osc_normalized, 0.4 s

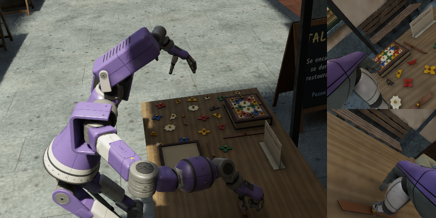R 625 -327 39, 1 0 -100, 99 -14 1, 17, tips 15 25 124, 15 69 125, 6 44 74, -10 40 66. L 382 400 260, 0 0 -100, -100 0 0, 96, tips 15 12 123, 21 -106 124, 4 -106 125, -13 -107 122. Base. Camera 438 -1413 1135, -8 85 -51, 100 4 -9

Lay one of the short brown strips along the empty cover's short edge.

[-0.105, -0.023, -0.074, 0.000, 0.000, 0.000, 0.65, 0.000, 0.000, 0.000, 0.000, 0.000, 0.000, 0.000, 0.000, 0.000, 0.000, 0.000, 0.000, 0.000, 0.000, 0.000, 0.000, 0.000, 0.000, -1.00, 0.000, 0.000, 0.000, 0.000, 0.000, 0.000, 0.000, 0.000, 0.000, 0.000, 0.000, 0.000, 0.000, 0.000, 0.000]
